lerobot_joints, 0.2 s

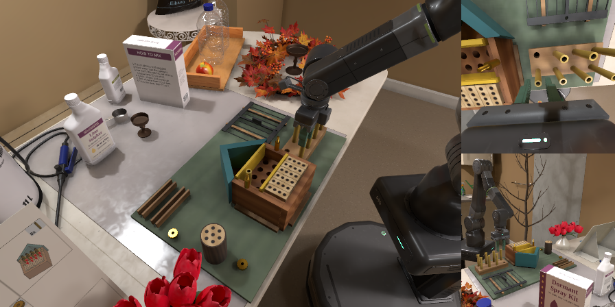R joints 23 25 107 0 48 15, 373 -205 120, 0 0 -100, -62 -78 0, 30. Torso joints 380. Camera 610 354 671, -3 -69 -73, -100 7 -2
{"j1.pos": 23.2, "j2.pos": 24.7, "j3.pos": 107.4, "j4.pos": 0.0, "j5.pos": 47.9, "j6.pos": 15.3, "grip.pos": 27, "t1.pos": 380.0}

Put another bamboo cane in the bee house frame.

{"j1.pos": 23.3, "j2.pos": 24.9, "j3.pos": 107.5, "j4.pos": 0.0, "j5.pos": 47.4, "j6.pos": 15.2, "grip.pos": 27, "t1.pos": 380.0}
